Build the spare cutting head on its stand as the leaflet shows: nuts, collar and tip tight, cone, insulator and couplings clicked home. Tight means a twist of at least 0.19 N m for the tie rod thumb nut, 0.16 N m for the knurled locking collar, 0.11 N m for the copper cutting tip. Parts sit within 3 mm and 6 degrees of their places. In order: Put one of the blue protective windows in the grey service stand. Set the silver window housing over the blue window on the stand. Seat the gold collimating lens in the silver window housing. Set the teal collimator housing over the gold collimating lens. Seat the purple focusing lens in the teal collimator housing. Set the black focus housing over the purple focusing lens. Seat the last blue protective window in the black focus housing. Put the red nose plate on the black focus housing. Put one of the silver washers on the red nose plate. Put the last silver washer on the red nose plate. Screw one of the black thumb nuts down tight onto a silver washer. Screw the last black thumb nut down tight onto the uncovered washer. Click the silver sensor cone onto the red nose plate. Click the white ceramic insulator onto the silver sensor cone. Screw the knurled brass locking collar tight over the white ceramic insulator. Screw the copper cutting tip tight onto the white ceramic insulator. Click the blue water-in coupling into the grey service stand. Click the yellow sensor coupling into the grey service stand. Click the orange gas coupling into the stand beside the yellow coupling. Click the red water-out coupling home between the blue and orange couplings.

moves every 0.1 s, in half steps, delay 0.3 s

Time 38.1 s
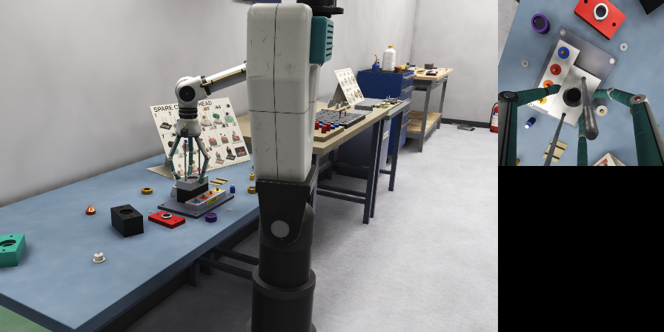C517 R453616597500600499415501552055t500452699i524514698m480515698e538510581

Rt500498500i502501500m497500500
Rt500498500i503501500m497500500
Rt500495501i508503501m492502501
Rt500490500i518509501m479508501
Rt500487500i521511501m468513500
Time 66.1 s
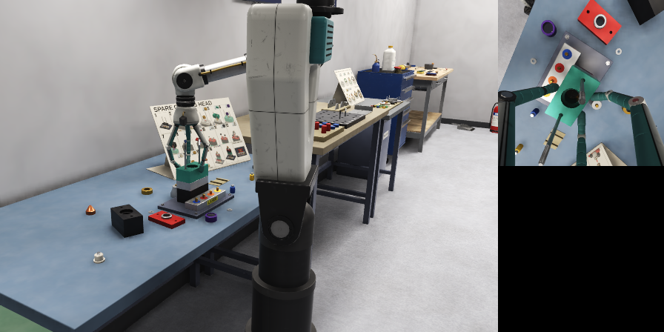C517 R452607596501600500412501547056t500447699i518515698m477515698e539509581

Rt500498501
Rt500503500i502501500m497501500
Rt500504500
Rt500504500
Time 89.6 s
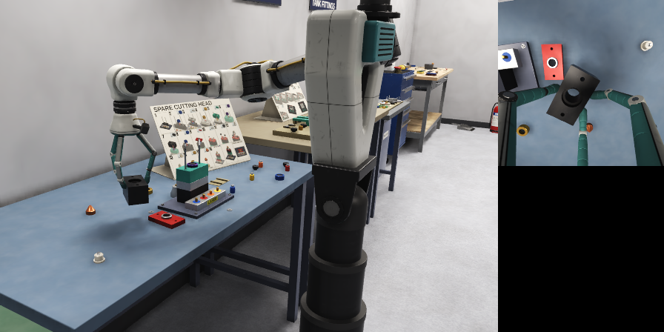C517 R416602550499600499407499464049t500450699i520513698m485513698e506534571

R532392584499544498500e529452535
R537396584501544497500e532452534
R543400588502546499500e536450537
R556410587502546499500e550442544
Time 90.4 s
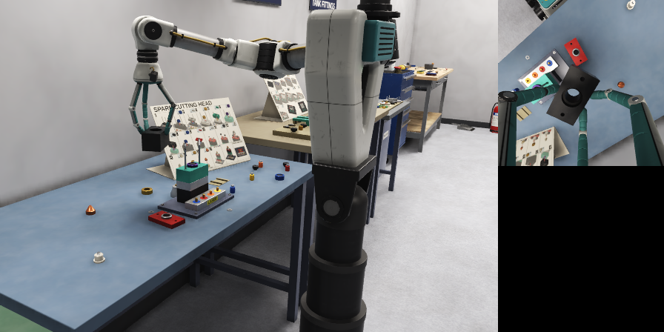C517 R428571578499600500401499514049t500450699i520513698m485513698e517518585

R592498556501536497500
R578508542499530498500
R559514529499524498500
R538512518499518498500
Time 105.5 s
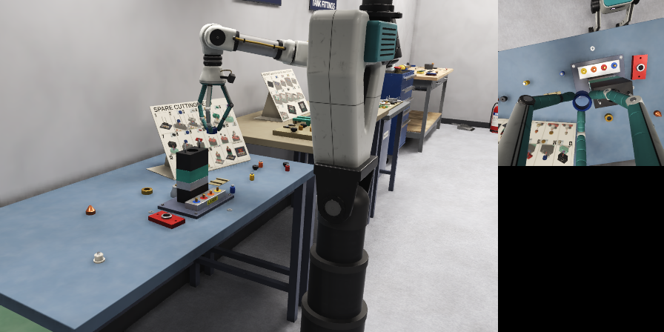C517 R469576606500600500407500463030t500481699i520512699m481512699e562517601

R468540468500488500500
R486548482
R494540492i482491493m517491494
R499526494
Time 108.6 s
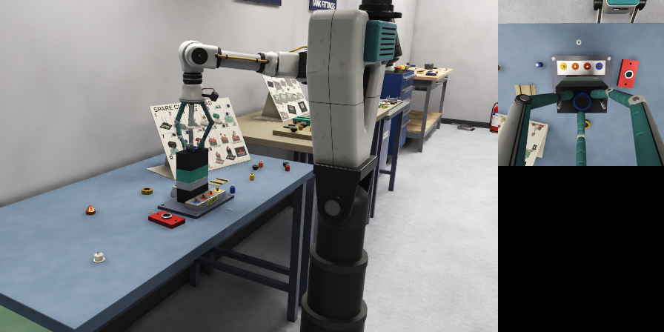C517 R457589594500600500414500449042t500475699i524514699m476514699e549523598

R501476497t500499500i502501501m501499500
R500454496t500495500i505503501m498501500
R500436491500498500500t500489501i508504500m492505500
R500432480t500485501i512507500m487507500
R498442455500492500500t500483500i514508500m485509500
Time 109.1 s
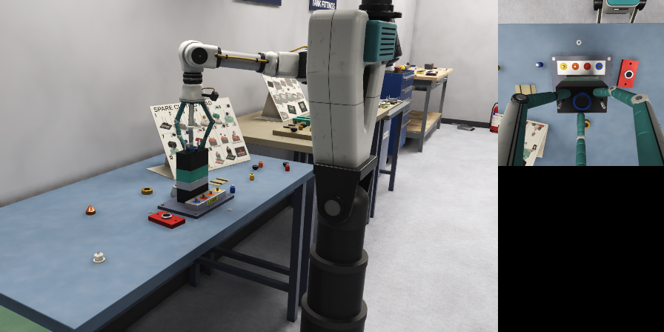C517 R457588594500600500414500449049t500471699i528516700m474515700e549523598

R495458430500488500500t500487500m488507500e487486499
R493486405499484498500e481500495
R489514391499482498500e474512492
R484546389500480500500e468526486
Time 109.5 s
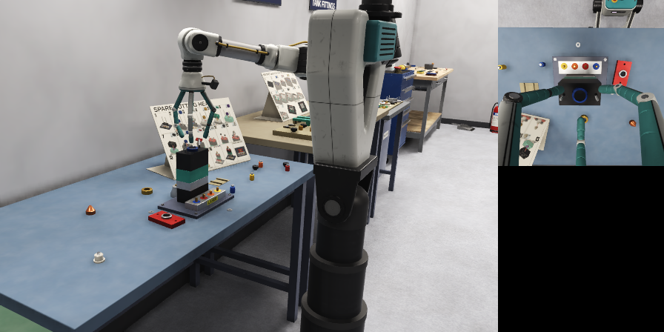C517 R457579592499600500414500448078t500455700i540523700m462522700e548520598

R478572396500480500500
R471592410500480500500
R465602419500480500500
R461608430500478500500
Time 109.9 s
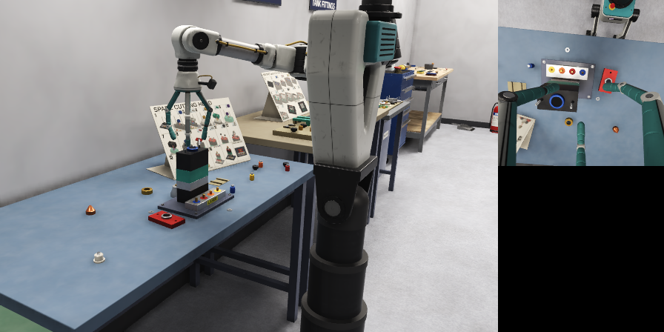C517 R455579576500600500420500440092t500448700i546526700m455526700e543521597

R457612436500478500500
R457612442500478500500
R460610448501480502500
R465600456499482503500
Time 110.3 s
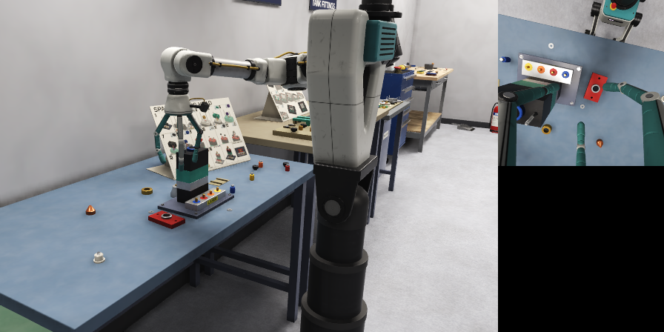C517 R450595563500600500427501431092t500448700i546526700m455526700e536529592

R471590463499484503500
R477572473501488502500e479528477
R485558480501490502500
R491534489
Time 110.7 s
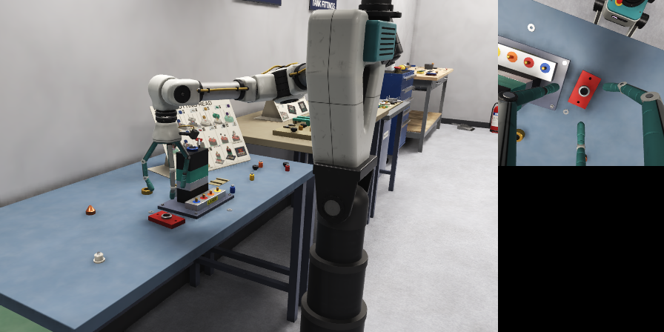C517 R443613555501600500436500423092t500448700i546526700m455526700e529538586

hold
R500504496
hold
hold
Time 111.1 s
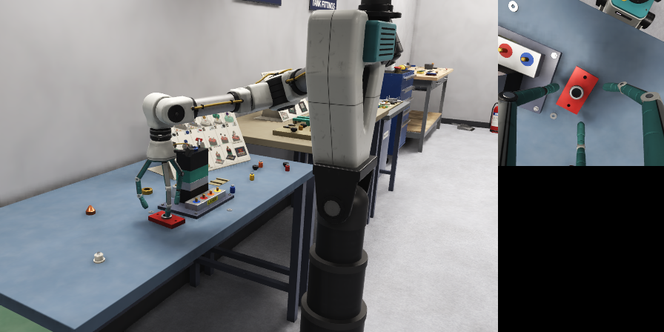C517 R440624551500600500441500420092t500448700i546526700m455526700e526542582

hold
R501516497
R501536497
R501548497
R501544497
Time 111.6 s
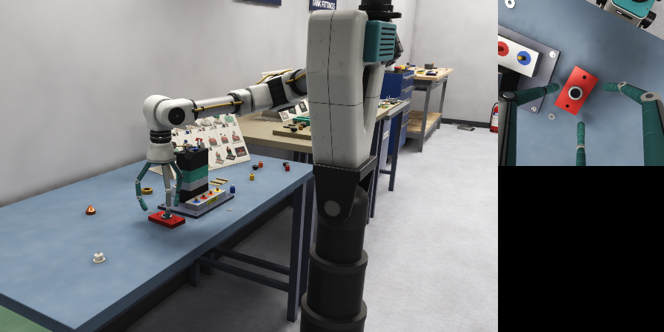C517 R439625551500600500441500419092t500448700i546526700m455526700e526542582

R501528497
R502514499
hold
Rt500502500i498499500m502499500
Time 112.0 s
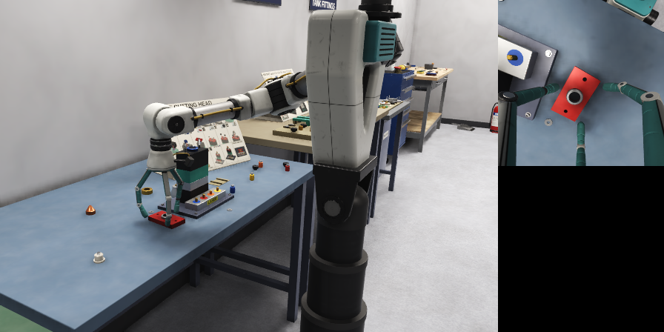C517 R439631551500600500441500419092t500448700i546526700m455526700e526545581

Rt500505500i496498500m504498500
hold
Rt500505500i496498500m504498500
Rt500505500i496498500m504497500
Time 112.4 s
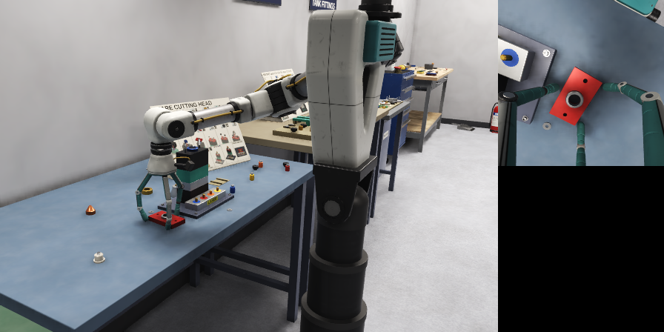C517 R440633551500600500441500419092t500448700i545526700m455526700e526546580

Rt500505500i496497500m504497500
Rt500500499i496497500m504497500
Ri496497500m504498500
Ri495497500m500500499
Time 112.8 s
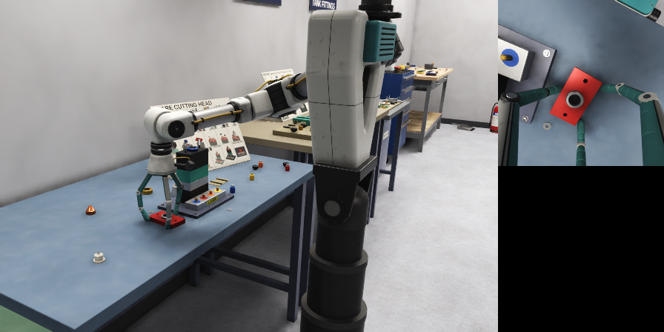C517 R440633551500600500441500419080t500454700i541524700m460523700e526546580

Rm499501500
R501498497i495497500m498501500
Rt500504500i495497499m506496500
Rt500513498i485491496m517490497
Rt500521497i477486493m526485494
Rt500523496i477484493m522485494
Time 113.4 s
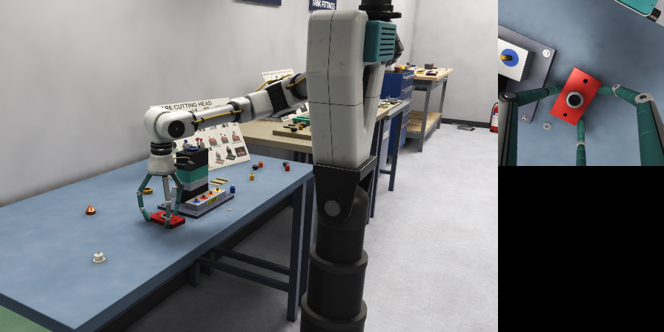C517 R440633551500600500441500419075t500453699i535521700m462522699e526546580

Rt500528495i482482494m517483495
Rt500527495i490481496m508483497
Rt500526496i494480497m506482497
Ri495479497m505481497
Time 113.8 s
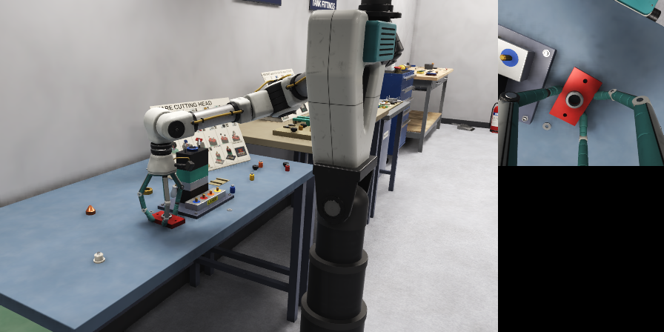C517 R440633551500600500441500419055t500455699i520519697m478519697e526546580

hold
Ri496478496m504480496
R502486499500502500500
R504464498500508500500t500527495i498478496m503481497
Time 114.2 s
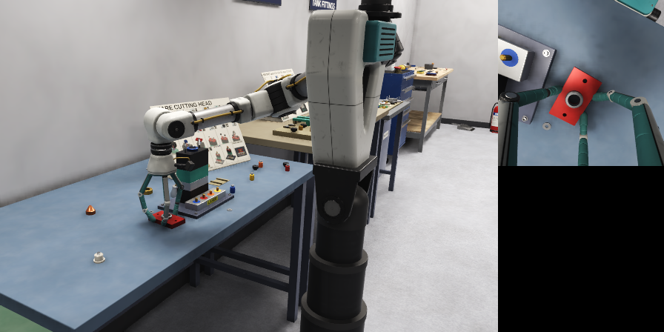C517 R440633551500600500441500419053t500455699i519517698m479518698e526546580

R506438499500518500500m502481497
R512416501500530500500
R519404503502540499500i498480497m500481497
R521398504500544500500e516464526
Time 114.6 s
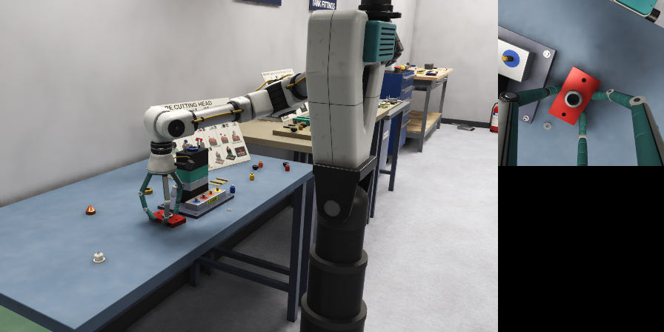C517 R440632551500600500440500420053t500453699i520516698m478516697e526545581

R524396505500548500500e516462526
R525396507499548498500
R526396510499548498500
R527396512499548498500
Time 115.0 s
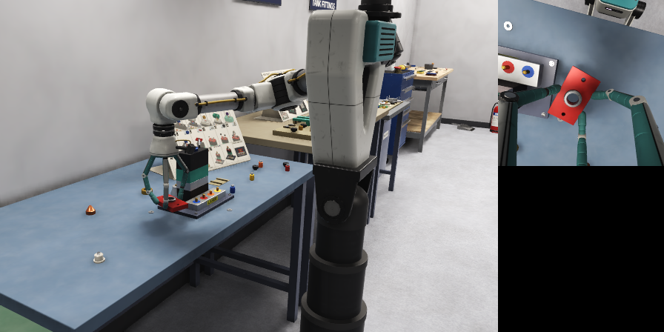C517 R442618552499600500426500433054t500452699i520515698m478515698e528541584

R528398518500548500500
R525400522502548499500
R524404531501548497500
R521406539499548498500
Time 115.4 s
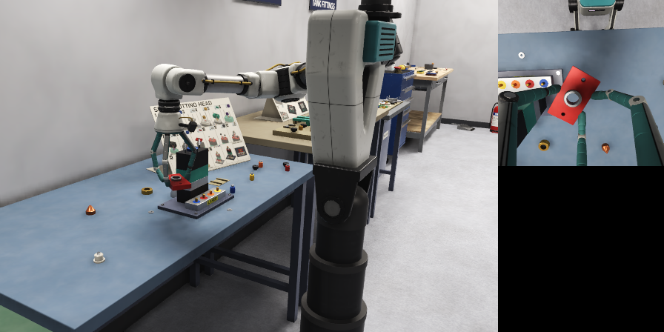C517 R446602554500600500410500455054t500452699i520515698m478515698e531535588

R516414552499548498500e524448524
R514426566500548500500e529438527
R510440578502548499500e528444523
R508454588500548500500e528458518
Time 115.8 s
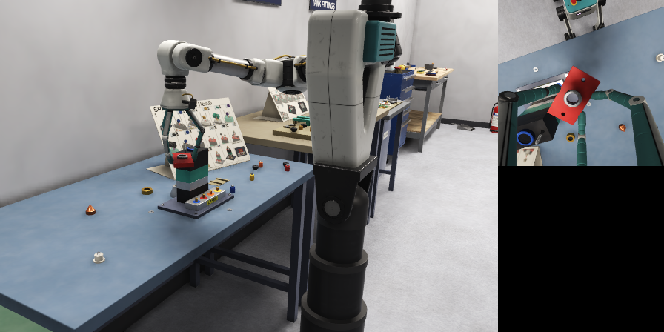C517 R450587559500600500402500481054t500452699i520515698m478515698e534529591

R506470593499548498500
R504482599500548500500
R505494596502548499500
R504504594502546499500
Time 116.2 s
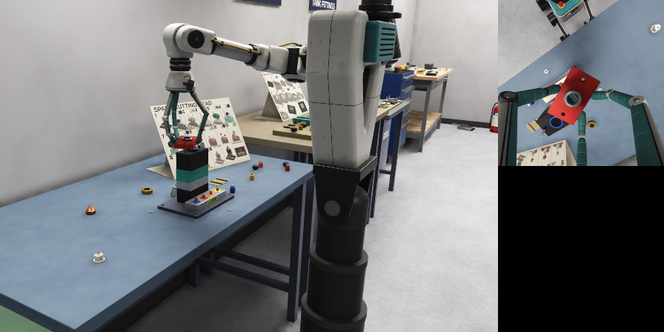C517 R452577571500600500400500508054t500452699i520515698m478515698e539521595

R505512581502540499500
R503516566502534499500
R502516545503524501500
R502508523
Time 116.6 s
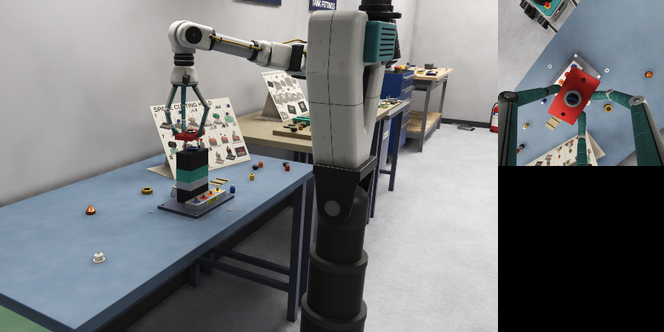C517 R452575587500600500406500534054t500452699i520515698m478515698e542519597

R501502508501506502500
hold
hold
hold
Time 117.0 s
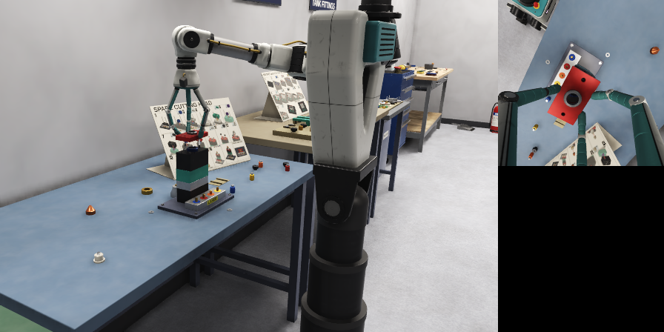C517 R452578596500600500413500548054t500452699i520515698m478515698e543520597

R500498496
R502502495
R502506495499500498500
R502510495
R500512496
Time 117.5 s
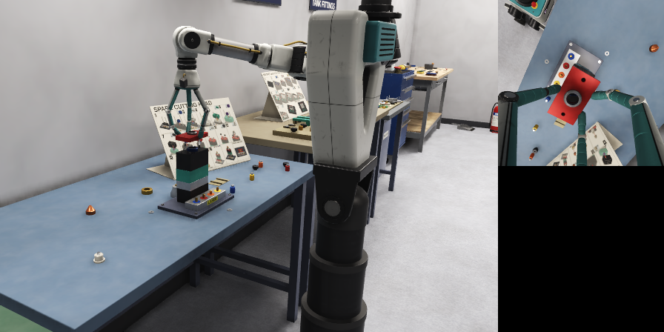C517 R452579597500600500413500549054t500452699i520515698m478515698e543520597

R500512496t500530495m500483498
R501512497
R501508497
R501504497
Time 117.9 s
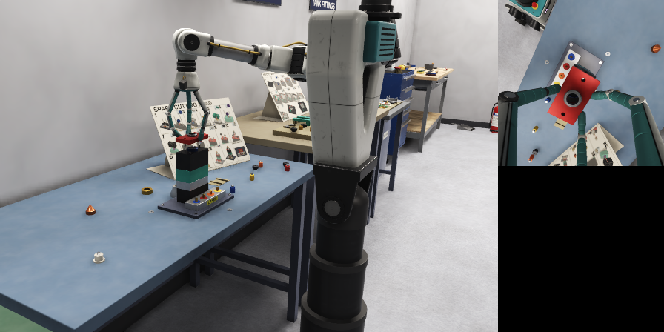C517 R452580596501600500413501549054t500452699i520515698m478515698e543521597

hold
hold
hold
R502510495
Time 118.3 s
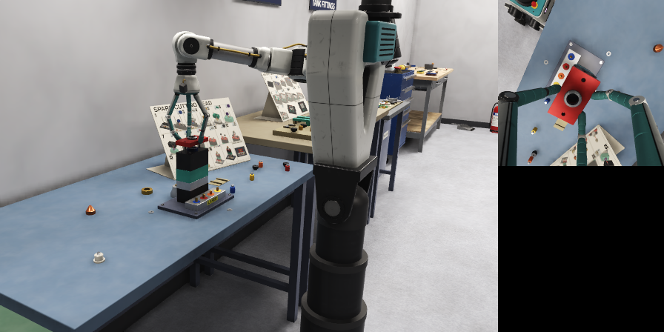C517 R452583596501600500413501549054t500452699i520515698m477515698e543522596

R502522495
R502530495
R502528495
R502518495
hold
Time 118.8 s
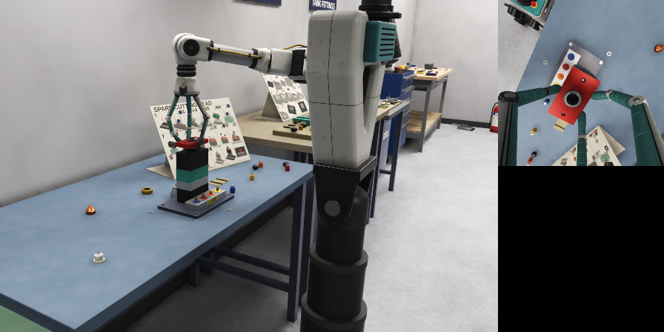C517 R452584596501600500413501549054t500452699i520515698m477515698e544523596

R501500497
hold
R501498497498500501500
hold
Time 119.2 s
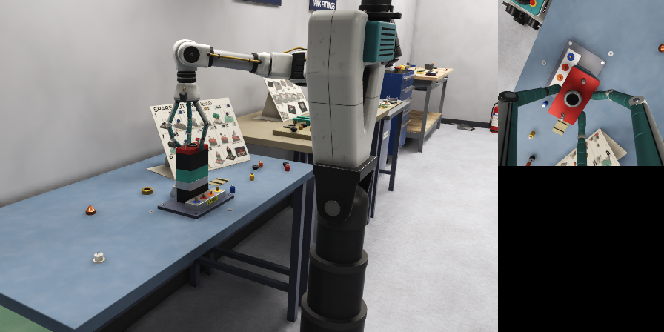C517 R453588596501600500413501549054t500452699i520515698m477515698e544524596

hold
hold
R500500496t500523496i498489499m502491499
Rt500507502i514498504m486499504
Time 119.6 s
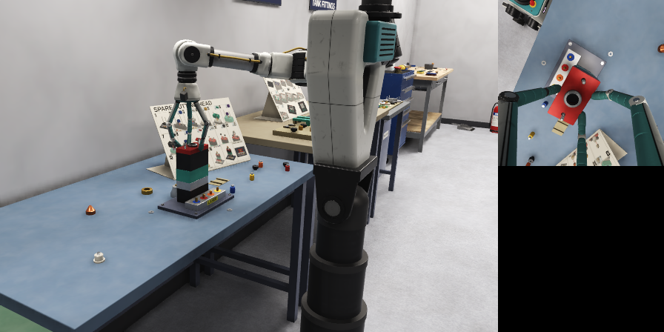C517 R453588596500600499413501549054t500452699i520515698m477515698e544524596

Rt500482505i532513506m465514506
Rt500460502i555526503m448526504
Rt500453498i550530498m460526499
Ri532521495m474519495
Rm487509496
hold
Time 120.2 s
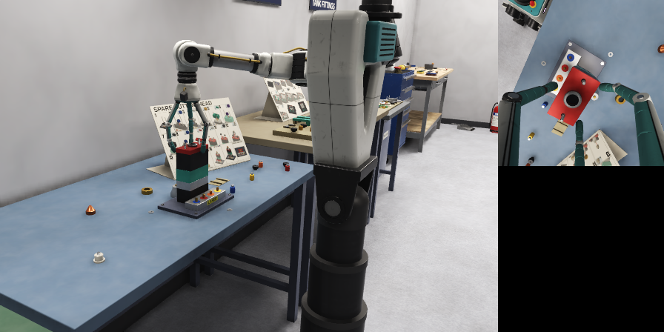C517 R453589596500600499413501549112t500434704i552528705m444529705e544525596

hold
R501484497
R501472497e502484504
R501456497
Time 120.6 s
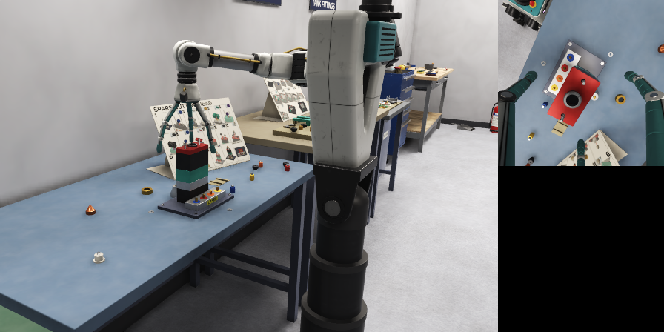C517 R453589596500600499413501549175t500404700i583548700m417548700e544524596

R501450497t500503500i498499500m503499500
R506448493t500508500i493496500m507496500
R511452491t500511500i490494500m510494500
R524458485t500511500i491494500m509494500
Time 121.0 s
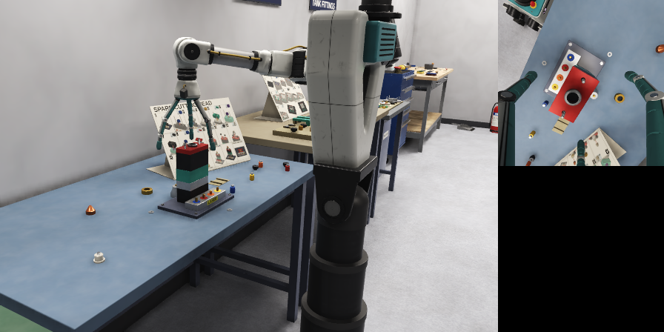C517 R453586596500600499413501549175t500404700i583548700m416548700e544523597

R539466479t500511500i491495500m509495500
R553474472t500511500i491495500m509495500
R564484467502500499500t500510500i491495500m509495500
R568496461t500510500i491495500m509495500
